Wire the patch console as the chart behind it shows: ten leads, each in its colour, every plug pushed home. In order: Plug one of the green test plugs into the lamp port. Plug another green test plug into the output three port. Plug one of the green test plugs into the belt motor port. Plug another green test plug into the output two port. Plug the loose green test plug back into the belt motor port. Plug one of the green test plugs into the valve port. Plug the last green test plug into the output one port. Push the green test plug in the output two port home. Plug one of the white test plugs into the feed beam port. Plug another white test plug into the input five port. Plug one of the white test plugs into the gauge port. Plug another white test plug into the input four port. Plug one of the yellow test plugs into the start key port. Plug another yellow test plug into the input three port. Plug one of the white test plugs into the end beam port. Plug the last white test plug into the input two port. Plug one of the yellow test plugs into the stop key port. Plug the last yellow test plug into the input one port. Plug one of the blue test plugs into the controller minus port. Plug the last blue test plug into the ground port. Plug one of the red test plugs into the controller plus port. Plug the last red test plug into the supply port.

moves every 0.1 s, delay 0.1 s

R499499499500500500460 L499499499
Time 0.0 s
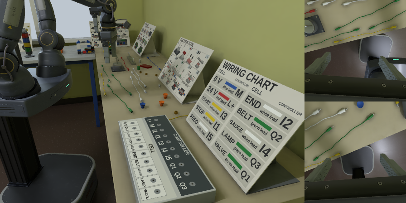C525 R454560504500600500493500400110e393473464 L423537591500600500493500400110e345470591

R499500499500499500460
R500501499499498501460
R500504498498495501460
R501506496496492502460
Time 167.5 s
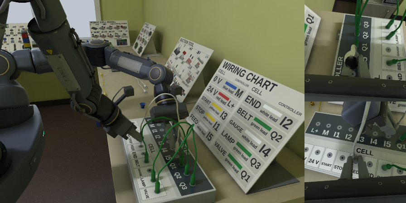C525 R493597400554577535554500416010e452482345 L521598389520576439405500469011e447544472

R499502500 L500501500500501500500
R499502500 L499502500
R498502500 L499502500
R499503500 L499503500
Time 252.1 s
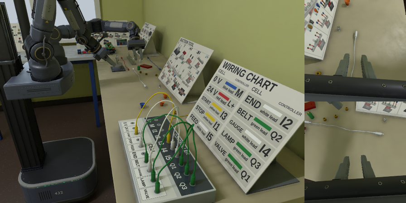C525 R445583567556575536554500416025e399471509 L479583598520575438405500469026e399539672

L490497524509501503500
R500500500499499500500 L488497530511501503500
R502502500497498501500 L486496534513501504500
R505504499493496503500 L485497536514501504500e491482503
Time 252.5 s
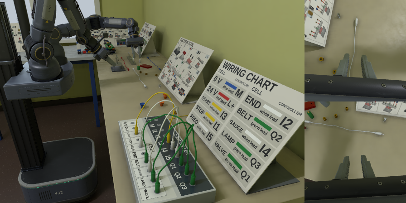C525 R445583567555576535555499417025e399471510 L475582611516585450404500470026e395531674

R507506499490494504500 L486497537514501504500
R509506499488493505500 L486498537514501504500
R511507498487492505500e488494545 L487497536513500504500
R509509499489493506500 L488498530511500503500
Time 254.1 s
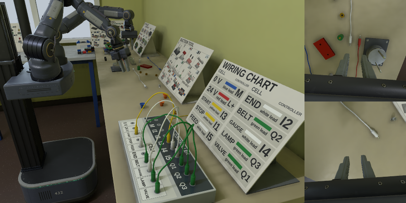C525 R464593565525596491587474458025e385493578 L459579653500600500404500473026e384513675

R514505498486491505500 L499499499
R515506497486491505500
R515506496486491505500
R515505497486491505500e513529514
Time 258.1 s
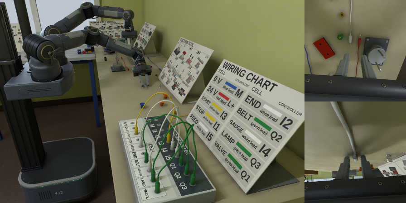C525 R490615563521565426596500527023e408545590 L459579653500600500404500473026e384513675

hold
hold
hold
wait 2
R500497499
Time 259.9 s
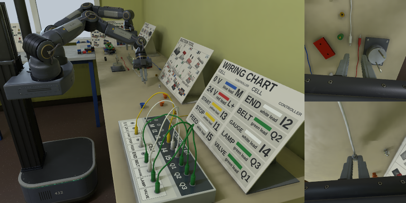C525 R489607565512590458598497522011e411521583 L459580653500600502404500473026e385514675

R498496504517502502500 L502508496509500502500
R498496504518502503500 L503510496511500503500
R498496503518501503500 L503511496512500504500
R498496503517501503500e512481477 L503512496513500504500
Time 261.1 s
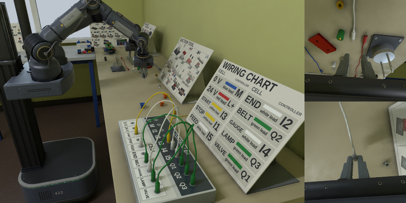C525 R488602571500596529599497511011e425499551 L464594649485585551404500472026e407519654

R498493503517502503500 L503511494513500503500e519517477
R498493503518501503500e513501474 L502511494513500504500
R498493504517501503500 L502510495513500504500
R498493503515502502500 L502509496512500503500
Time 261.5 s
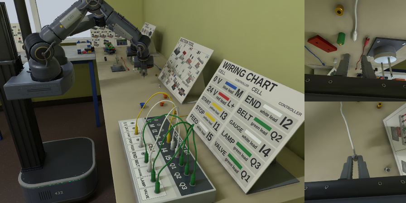C525 R488600572497587549600498509011e429498543 L465599647481575564404500472026e412524647

R498493502513502502500 L502507496510500502500
R498495502510501501500 L502505497507500502500
R498498501506500501500 L501503499505500501500
R499499501503500501500 L500501500
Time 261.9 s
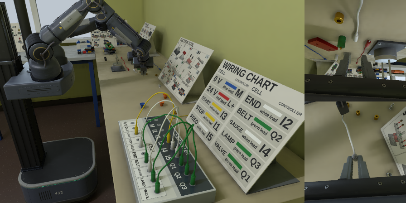C525 R488598573496577564600500507011e432499534 L466602646479565573404500472026e417530638

hold
hold
L499499500
hold
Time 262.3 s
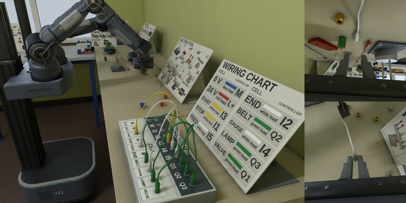C525 R488598573496576564600500507011e433499533 L467602646479564574404500472026e417530637

hold
hold
R498499500 L499499501
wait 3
L499501500500500500495
L499504500
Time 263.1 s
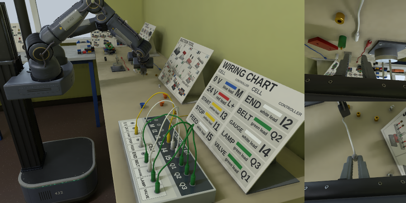C525 R487598573496576564600500507011e433499533 L467602646479564574404500472026e417530638

L499508500500501500500
L499512501500501500505
L498516502500501500500
L499518502
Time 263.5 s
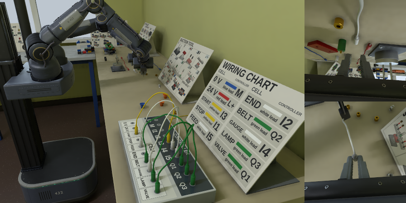C525 R487598573496576564600500507011e433499533 L467606646479564574404500473021e418533637

L499517502500501500500
L499513501
L499509501
L499506501
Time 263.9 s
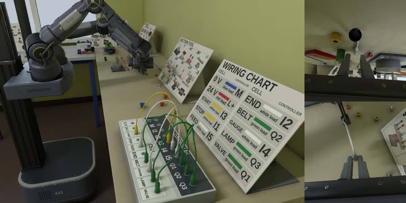C525 R487598573496576564600500507011e432499533 L467612647480564574404500474021e419537637

L499504501
L499502500
L499501500
hold
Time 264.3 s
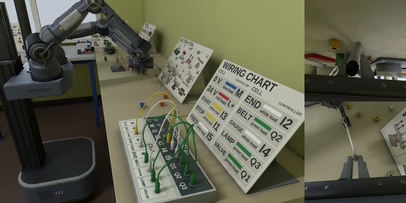C525 R487598573496576564600500507011e433499533 L467614647480564574404500474021e419537637

hold
hold
L499499500500500500479
hold
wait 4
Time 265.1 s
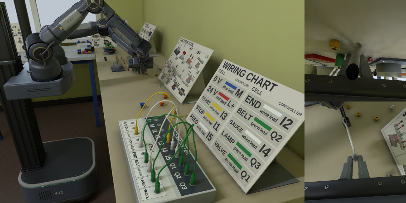C525 R487598573496576564600500507011e433499533 L467614647480564574404500474011e419537637

hold
hold
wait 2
L499497499
L499495499
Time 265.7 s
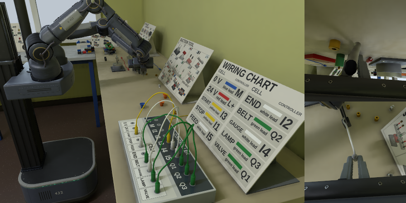C525 R487598573496576564600500507011e433499533 L467614647480564574404500474010e419537637

R498497500500502500500 L499490499
R497493499500504500500 L499486499
R495487497500506499500 L499481498499500499500
R494483495500509499500 L499478496498500499500
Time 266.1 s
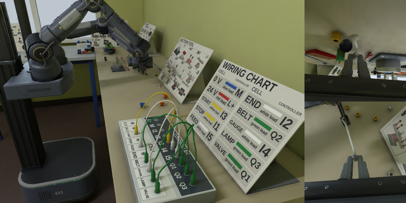C525 R487595573499576565600500502011e430496533 L467609646480565574403500474010e418534637

R492479494500512500500 L501475493496500499500
R490477494500514500500 L502475490494500499500
R490476493500514500500e475476497 L503475487492500498500
R489475492500514500500 L504475485490500497500
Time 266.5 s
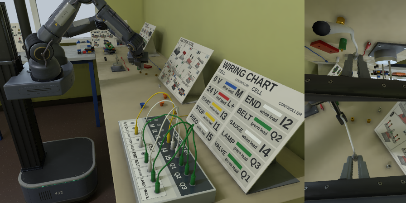C525 R484588571510576564599500485011e424488530 L467600643481569570404500474010e417528638

R489474492500515501500 L504476483487499496500
R489474492500515500500 L505477481484499495500
R489476492500515500500 L506477480483500495500e492489512
R488477492500515500500 L506476479483500495500
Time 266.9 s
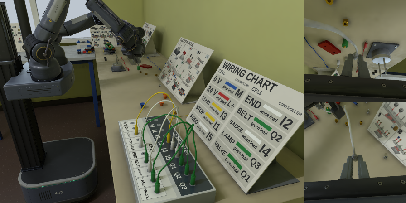C525 R479577567525576560593500462011e409476526 L470590635486584552404501473010e413520642

R487477491500515500500 L505476479484499495500
R487477491499514500500 L504476478484499495500
R488476491499514500500 L506475477483500495500
R488476491500514500500 L507475478483500495500
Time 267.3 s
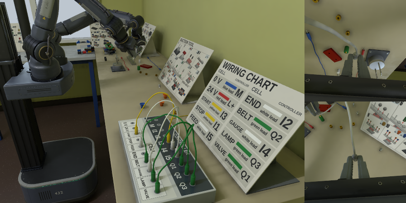C525 R474567563537577553582500443011e396469522 L473580626492595531404501472010e409515645

R488476490500515500500e467488495 L506475478483500495500
R488476490500515500500 L505476478484499495500
R487474492499515500500 L505477477483499495500e496500507
R488475491500514500500 L504480476483500495500
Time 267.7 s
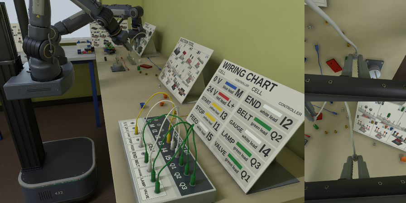C525 R470557559547577544569500427011e381465519 L476570616499600507404501471010e407513648

R489477492500513500500 L504481477483500495500
R490480492500512500500 L505482478483500495500
R492486495500508500500 L505484478484499496500
R495491497500505500500 L506484478483499495500
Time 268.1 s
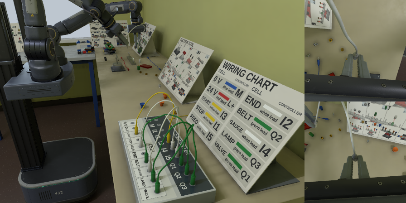C525 R466549556553576536556500417011e368464522 L478563607506599484404501471010e405513651

R498495498 L506484476483500495500
R499498499 L505484477483500495500e500510510
L505484476484500495500
L505484476484500495500
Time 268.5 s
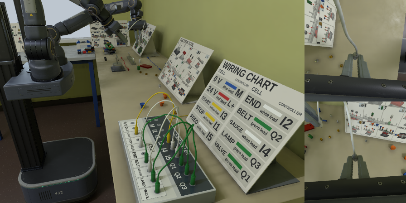C525 R466548555554577535554500416011e367464523 L481556597513591461405501470010e405516655

L505485478484500496500
L504486482486499496500
L503488485488499496500
L502490487491500497500
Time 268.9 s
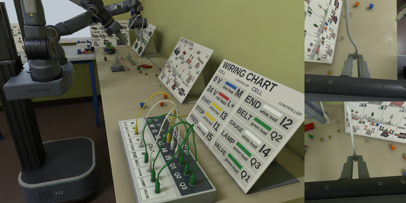C525 R466548555554577535554500416011e367464523 L483551589518581444405500469010e404519658

R499499500500501500500 L501493491494500498500
L500495494496500499500
hold
L499499499499500500500
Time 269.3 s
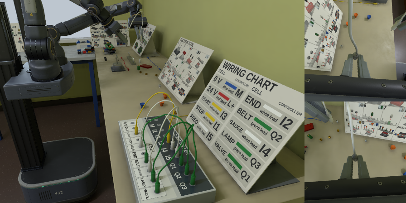C525 R466548555554577535554500416011e367464524 L484549587520577439405500469010e404521658

hold
hold
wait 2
B500497500
B499491500
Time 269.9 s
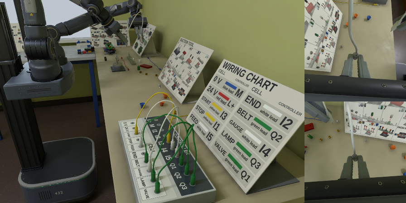C525 R466548555554577534554500416011e367464524 L484549587520576438405500469010e405521658

B498483500
B497475500
B497468499
B496462499
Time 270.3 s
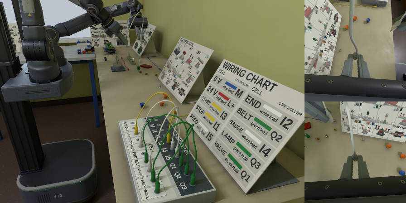C525 R467548546554577534554500416011e368464514 L485549577520576438405500469010e406521648

B496457499
B495451500
B494445500
B494440499
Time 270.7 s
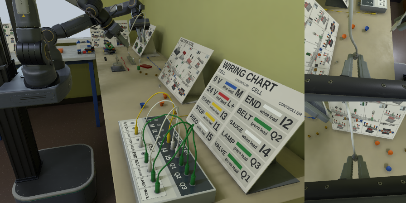C525 R471548526554577534553500415011e372464495 L489549558519576438405500470010e410521629

B493436499
B493434499
B493428499
B493427499
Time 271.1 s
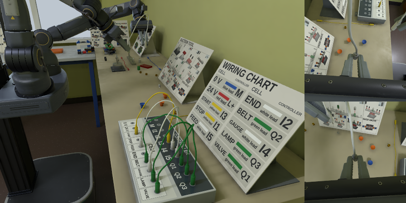C525 R475548498555577534553500415011e376464467 L493549529519576438405500470010e415521601

L500500499 B492426499
R498499500 B492424499
B492425499
B492425499
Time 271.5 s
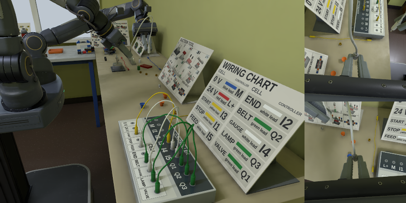C525 R480548470555577534553500415011e380464443 L498549502519576438405500470010e419521578

B492425499
B493428499
B493431499
B493434499
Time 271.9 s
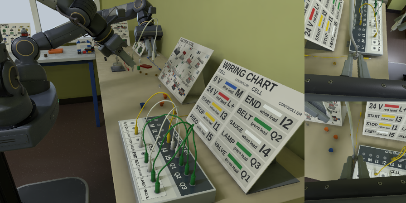C525 R486548436555577534553500415011e386464406 L504549467519576438404500470010e426521540

B494438499
B494442499
B494446500
B495452500
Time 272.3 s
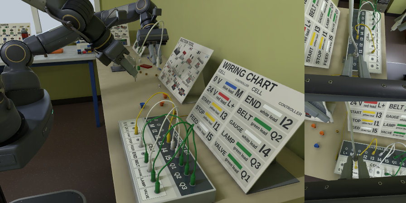C525 R490548411555577534553500415011e390464381 L508549443519577438404500471010e430521515

B496458499
B497464499
B497472500
B498479500
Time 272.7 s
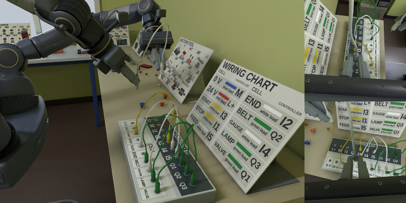C525 R492548397555577534552500415011e392464369 L510549428519577438404500471010e432521503

B498486500
B499493500
hold
hold
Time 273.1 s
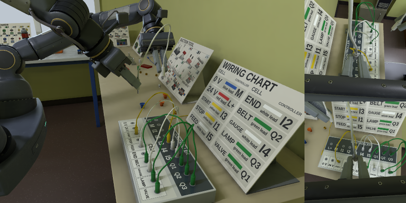C525 R492548392555577534552500415011e393464362 L511549424519577438404500471010e433521496

hold
hold
R497501498 L499502502
R495504497 L498506506
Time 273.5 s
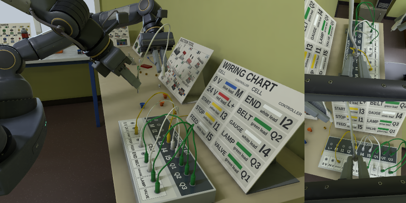C525 R492549392555577534552500415011e393464362 L511549424519576438404500471010e433521497

R492511494500499500500 L498512510
R490516492 L499517512
R490522491500499500500 L500524512
R492526492500499500500 L499529510
